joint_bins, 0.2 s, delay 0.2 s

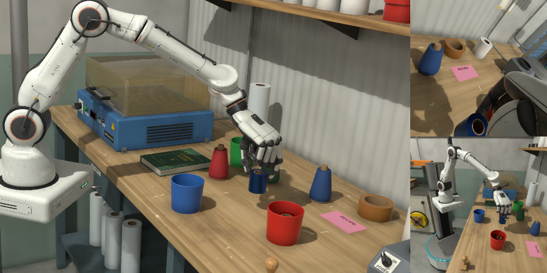R joints -21 24 95 -48 41 51, 718 188 122, 1 0 -100, 97 -25 1, 27, tips 22 32 176, 21 100 178, 9 61 93, -14 58 83, -30 58 75. Torso joints 505. Camera 899 -1310 715, -22 92 -31, 96 26 8

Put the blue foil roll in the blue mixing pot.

128 128 128 128 128 128 24 128 128 128 128 128 128 128 129 127 128 129 127 128 128 128 128
